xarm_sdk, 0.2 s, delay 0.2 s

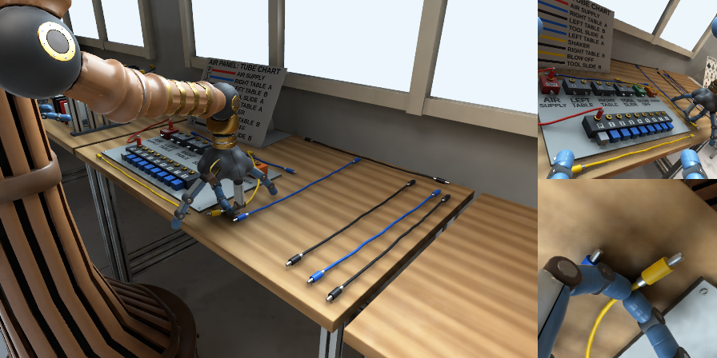R 283 -339 9, 0 0 -100, 16 99 0, 0, tips 0 -8 165, 139 0 161, -2 9 165, -140 0 161. L 121 296 245, 84 -55 2, -19 -26 95, 195, tips 0 110 179, 110 0 179, 0 -109 179, -109 0 179. Camera -220 -1006 505, 63 64 -44, 72 -70 0
right.set_servo_cartesian([282.7, -339.1, 8.8, -180.0, 0.1, 170.9])
right.set_gripper_position(0)
right.move_thumb(0.0, -8.3, 165.2)
right.move_index(138.7, -0.1, 161.2)
right.move_middle(-1.7, 9.4, 165.4)
right.move_ring(-140.1, -0.3, 160.5)
left.set_servo_cartesian([121.5, 296.1, 244.6, 89.1, -18.9, 57.2])
left.set_gripper_position(850)
left.move_thumb(0.0, 109.8, 178.6)
left.move_index(110.1, 0.0, 178.6)
left.move_middle(0.0, -109.4, 179.4)
left.move_ring(-109.3, 0.0, 179.3)

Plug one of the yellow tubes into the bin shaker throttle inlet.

right.set_servo_cartesian([282.7, -339.2, 8.7, -180.0, 0.1, 170.8])
right.set_gripper_position(102)
right.move_thumb(0.0, -22.0, 160.6)
right.move_index(145.2, -0.1, 158.3)
right.move_middle(1.3, 21.5, 160.9)
right.move_ring(-145.5, -0.3, 157.4)
left.set_servo_cartesian([121.5, 295.9, 244.6, 89.1, -18.8, 57.1])
left.move_thumb(0.0, 110.3, 178.7)
left.move_index(110.2, 0.0, 178.5)
left.move_middle(0.0, -109.8, 179.2)
left.move_ring(-109.9, 0.0, 179.5)
